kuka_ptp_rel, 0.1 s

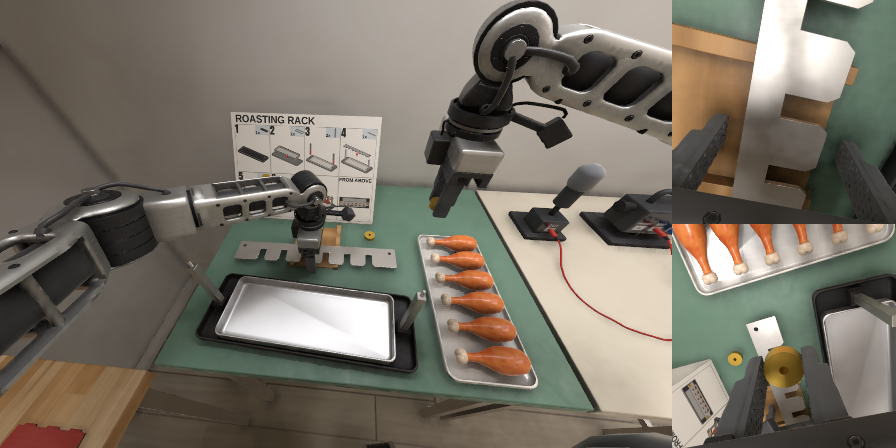R joints 95 51 -79 114 -81 102 166, 393 -197 254, 1 0 -100, -98 21 -1, 28. L joints 73 12 -94 73 -104 79 -36, 477 25 19, 0 0 -100, -99 15 0, 85. Torso joints 483. Base. Head -4 46. Camera 120 -6 497, 69 -5 -72, -7 -100 0

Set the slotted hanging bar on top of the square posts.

R: GRIP(18.1)
L: PTP_REL {A1 0.01, A2 0.03, A3 0.00, A4 0.09, A5 -0.02, A6 -0.01, A7 0.03}
L: GRIP(45.0)
